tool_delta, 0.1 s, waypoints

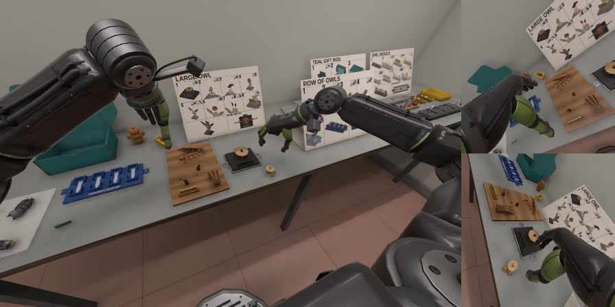R 150 379 453, -4 100 5, -89 -6 45, 61, tips 15 9 125, 24 86 126, 6 83 125, -10 40 66, -22 39 60. L -171 252 360, 0 100 0, 37 0 -93, 96, tips 15 12 123, 21 -106 124, 4 -106 125, -13 -107 122, -28 -104 102. Base. Camera 505, 0 68 73, 100 0 0

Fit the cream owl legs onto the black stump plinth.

R514487545503502496492t500504500i500496500m500497500r500500500l500500499 L500500500500500500500
